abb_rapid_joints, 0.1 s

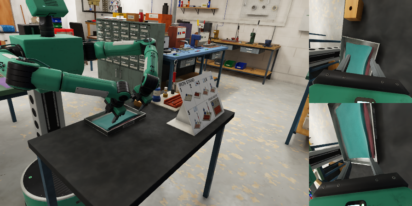R joints 94 8 -107 75 -50 86 151, 530 50 915, -54 9 -84, 84 1 -54, 58. L joints 101 38 -117 91 120 -96 136, 528 248 918, -54 10 -84, 84 1 -54, 63. Torso joints 602. Base. Camera 1271 -530 1404, -57 72 -40, 77 64 6
T_ROB_R: MoveAbsJ [94.1,7.9,-107.1,74.8,-49.8,85.8,150.7], vmax, fine, tool0;
T_ROB_R: g_MoveTo 57.7;
T_ROB_L: MoveAbsJ [101.4,37.5,-117.0,90.9,119.6,-96.5,136.1], vmax, fine, tool0;
T_ROB_L: g_MoveTo 62.5;
Set_torso [602.0];
Set_base [0.0,0.0,0.0];

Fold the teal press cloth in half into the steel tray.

T_ROB_R: MoveAbsJ [99.3,9.2,-106.2,78.8,-51.9,83.8,153.8], vmax, fine, tool0;
T_ROB_R: g_MoveTo 80.2;
T_ROB_L: MoveAbsJ [106.7,39.3,-116.1,94.8,117.8,-95.3,138.2], vmax, fine, tool0;
T_ROB_L: g_MoveTo 80.3;
Set_base [0.2,0.0,0.0];
